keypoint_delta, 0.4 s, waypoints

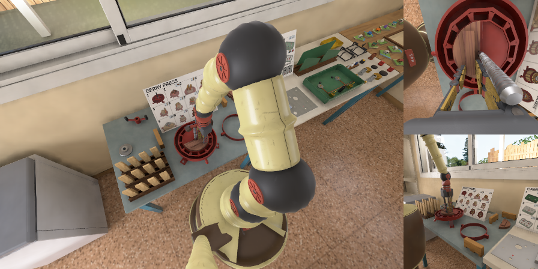R 10 829 420, 0 100 0, -45 0 89, 25. Base. Camera 1706, 0 88 47, 100 0 0

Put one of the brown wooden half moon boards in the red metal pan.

R500500500506500487492501513 B500500500
